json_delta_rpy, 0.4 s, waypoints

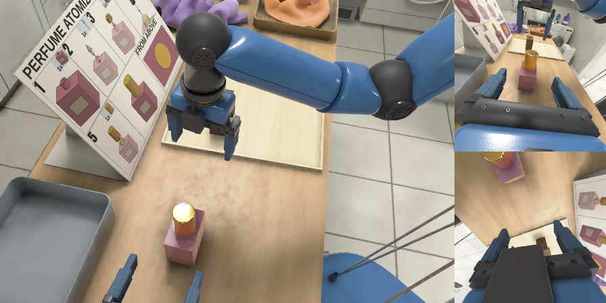R 565 -33 142, 0 0 -100, 100 -10 0, 94. L 546 206 115, 5 -97 -24, -100 -5 0, 93. Base. Camera 423 382 703, 13 -58 -80, -96 -29 5

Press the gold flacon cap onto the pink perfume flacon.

{"done": true}
